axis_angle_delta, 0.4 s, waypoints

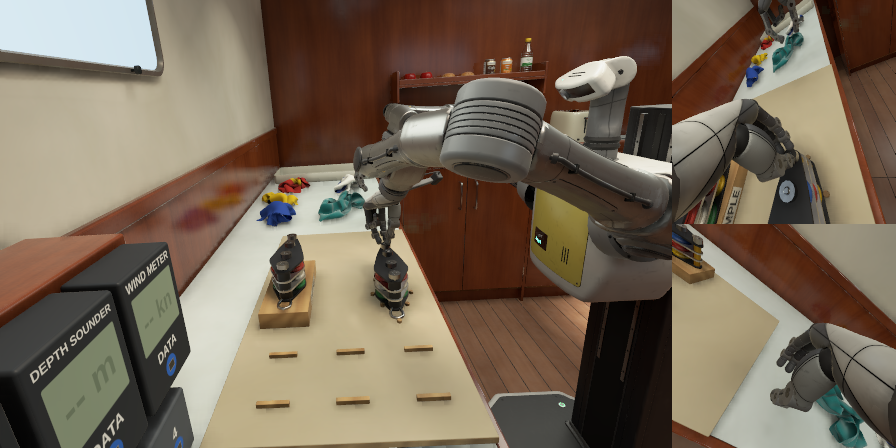R 500 -424 976, 0 0 -100, 100 0 0, 35, tips 14 25 134, 26 76 135, 7 76 135, -11 44 71. L 501 -71 923, 0 0 -100, -45 90 -1, 6, tips 17 -40 132, 25 -61 134, 6 -63 134, -11 -46 61. Base. Camera 593 818 1269, 3 -95 -32, -100 -1 -6

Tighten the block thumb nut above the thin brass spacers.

right position: 0.1 -0.1 -0.1; gripper: 3.5; thumb: 0.0 0.0 0.0; index: 0.0 0.0 0.0; middle: 0.0 0.0 0.0; ring: 0.0 0.0 0.0
left position: 0.1 0.0 -0.4; rotation: 0.37 0.19 -0.91 0.7; gripper: 4.7; thumb: -0.4 2.4 0.1; index: 0.1 -2.3 0.2; middle: 0.1 -1.9 0.2; ring: 0.0 0.2 1.0
base: 0.0 0.0 0.0
